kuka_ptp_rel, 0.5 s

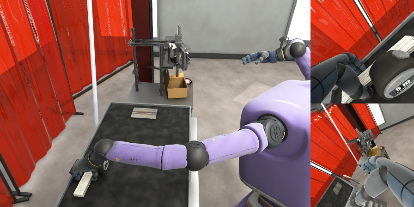R joints 119 40 -55 144 -106 88 -10, 371 -52 262, 30 90 -30, 86 -39 -32, 83, tips 17 -11 104, 26 92 107, 7 92 107. L joints -29 99 30 45 100 -49 3, 440 827 16, 4 3 -100, -74 -67 -5, 47, tips 16 -7 105, 26 -69 107, 7 -69 107. Torso joints 261. Camera -213 979 741, 67 -50 -55, -61 -79 -2

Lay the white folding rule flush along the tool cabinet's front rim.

R: PTP_REL {A1 -0.02, A2 -0.03, A3 -0.04, A4 -0.07, A5 -0.04, A6 -0.02, A7 -0.05}
L: PTP_REL {A1 -0.63, A2 0.14, A3 0.06, A4 -0.24, A5 0.58, A6 0.30, A7 -0.19}
L: GRIP(34.4)
L: SET_thumb({thumb_x 0.3, thumb_y 2.4, thumb_z -0.2})
L: SET_index({index_x 0.0, index_y 7.5, index_z 0.1})
L: SET_middle({middle_x 0.0, middle_y 7.5, middle_z 0.1})
